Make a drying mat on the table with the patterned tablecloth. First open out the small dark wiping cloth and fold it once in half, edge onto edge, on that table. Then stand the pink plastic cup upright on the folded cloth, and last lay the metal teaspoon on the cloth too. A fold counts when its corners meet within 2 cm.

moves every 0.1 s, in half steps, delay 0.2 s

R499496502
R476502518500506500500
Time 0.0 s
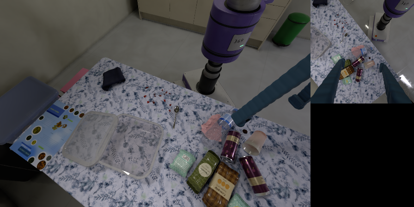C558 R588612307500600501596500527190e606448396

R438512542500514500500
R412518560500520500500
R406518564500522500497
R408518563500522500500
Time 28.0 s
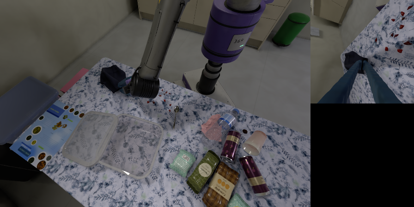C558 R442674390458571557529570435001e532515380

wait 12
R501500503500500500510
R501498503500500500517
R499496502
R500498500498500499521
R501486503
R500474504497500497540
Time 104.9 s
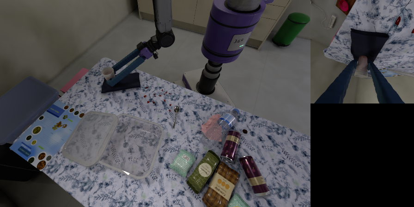C558 R423669404419557488515500401059e510501417

hold
hold
hold
hold
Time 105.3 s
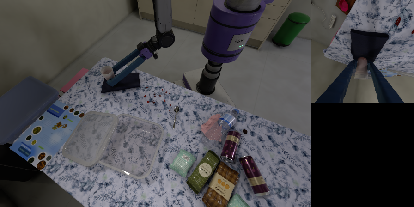C558 R423669404419557488515500401059e510500418

R500498500500500500509
hold
R499496502
hold
R500496500500500500516
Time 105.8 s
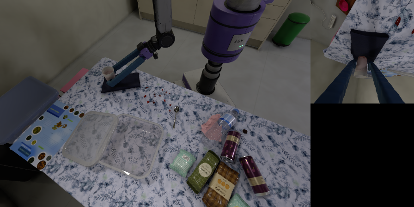C558 R423669404419557488515500401068e510500418

hold
R500498500500500500521
hold
hold
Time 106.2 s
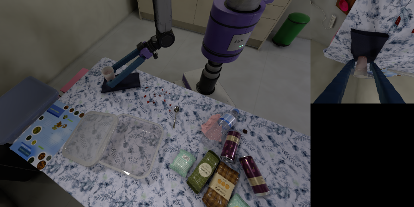C558 R423669404419557488515501401099e510500418

hold
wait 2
R526474504500500500505
R550448509498500499506
R556432510
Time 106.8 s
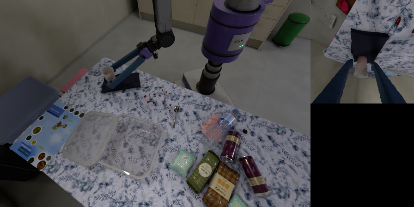C558 R425667404419557488515500401105e511498418

R544432509
R535426505
R530422499500500500490
R530434469498494499500
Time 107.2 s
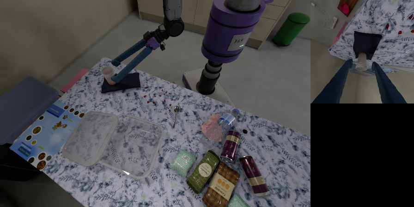C558 R435652406419557487515499401110e520483419

R531450433497484497480
R537466413496480494500
R542480409495478491490
R549488410495474491500
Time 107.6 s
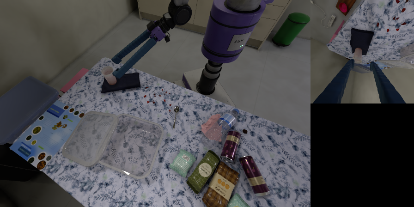C558 R442641394421558479524497403090e530471420

R552492411497472490490
R557496415497472490500
R562498415499472491490
R567498419500472489500
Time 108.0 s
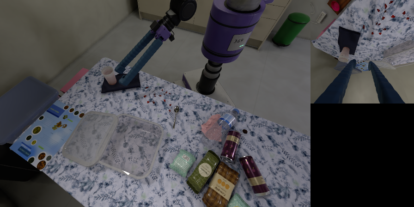C558 R454639375430562465541494409070e537466419

R571498425501470487500
R576500429502470490500
R579500432504468491500
R583500436506468490500
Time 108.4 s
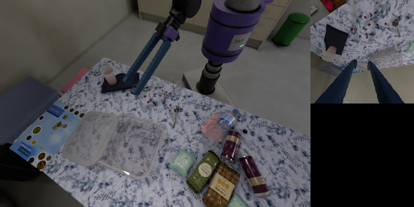C558 R469639358442567453557492418060e543461418

R585498443506466490500
R589498449508466490500
R595504456510464491500
R598510464512462492500
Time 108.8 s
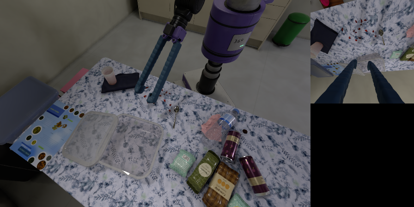C558 R488640345458573446574493433060e550456417

R597518472516460493500
R595532482519460495500
R592546491522460494500
R573564501522464494500
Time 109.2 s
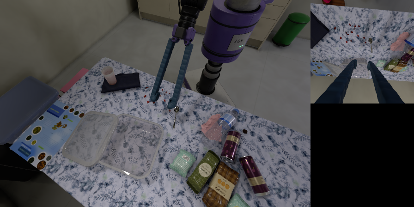C558 R509644339475581447589498455060e556454415

R553574508521470495500
R530550505512482496500
hold
hold
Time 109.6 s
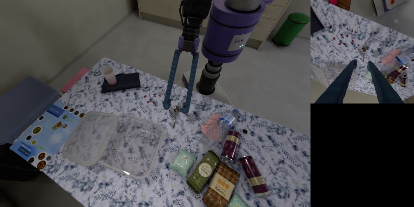C558 R521657339487588455597501474060e554459409

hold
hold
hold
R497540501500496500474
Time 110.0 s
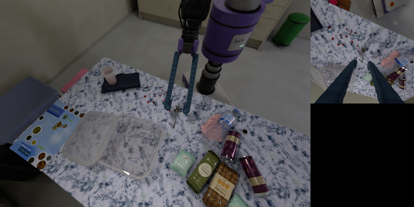C558 R521657339488588455597500475060e554459409

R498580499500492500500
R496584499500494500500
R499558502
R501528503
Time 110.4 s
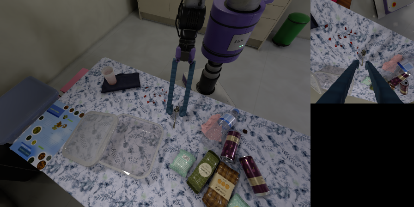C558 R520671339491589455598499479034e546470403

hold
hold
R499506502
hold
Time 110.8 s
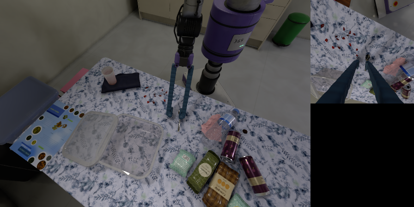C558 R521673339491588454598499479034e544473401

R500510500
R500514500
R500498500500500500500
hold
